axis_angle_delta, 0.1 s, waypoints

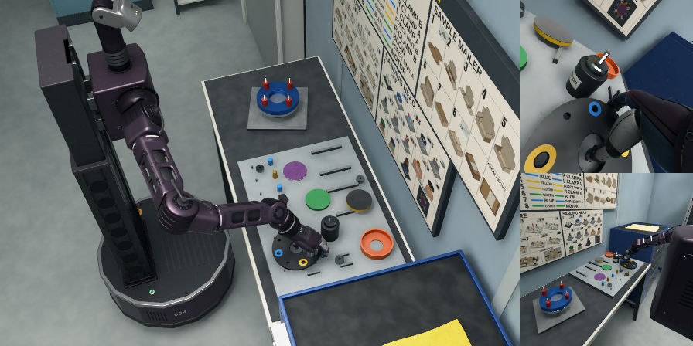R 428 -506 37, 0 0 -100, 84 -54 0, 66, tips 12 0 105, 20 79 105, 5 79 105, -9 34 55, -18 33 49. Base. Camera 129 -1400 1577, 12 61 -78, 96 -28 -7

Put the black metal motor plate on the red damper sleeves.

position: 0.4 -0.3 0.4; rotation: -0.33 -0.94 -0.05 10.2; gripper: 6.6; thumb: 0.0 0.0 0.0; index: 0.0 0.0 0.0; middle: 0.0 0.0 0.0; ring: 0.0 0.0 0.0; little: 0.0 0.0 0.0
base: 0.0 0.0 0.0
